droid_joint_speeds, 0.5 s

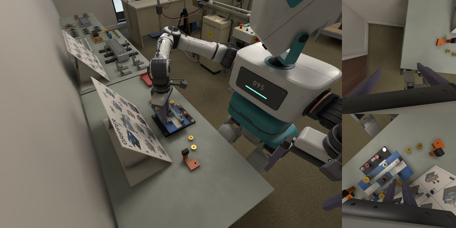R joints 113 39 -100 96 108 -93 -76, 470 -188 95, 0 0 -100, 75 66 0, 22. L joints 136 62 -100 112 -58 110 -113, 346 293 207, 0 0 -100, 23 -97 0, 128. Torso joints 265. Base. Camera 684 266 651, -32 -60 -73, -85 52 -5

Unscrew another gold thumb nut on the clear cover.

[-0.12, 0.02, 0.17, 0.01, -0.08, -0.09, -2.01, 1.00, 0.00, 0.00, 0.00, 0.00, 0.00, 0.00, 0.00, 0.00, 0.001, 0.000, 0.000, 0.000]
